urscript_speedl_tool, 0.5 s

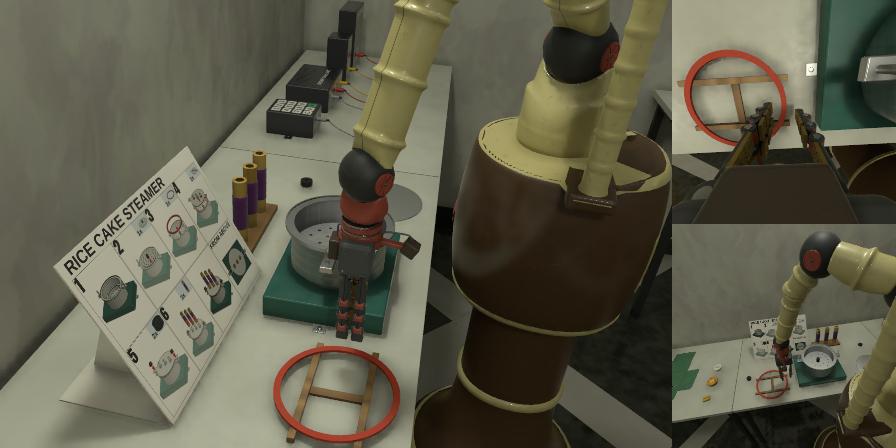R 69 676 814, 0 100 1, 20 -1 98, 36. Base. Camera 760, 3 51 86, 100 -6 0

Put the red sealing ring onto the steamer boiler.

speedl(in_tool([-0.002, -0.001, 0.025, 0.01, 0.00, 0.00]), a=5)
rq_move(185)
set_base([0.000, 0.000, 0.000])
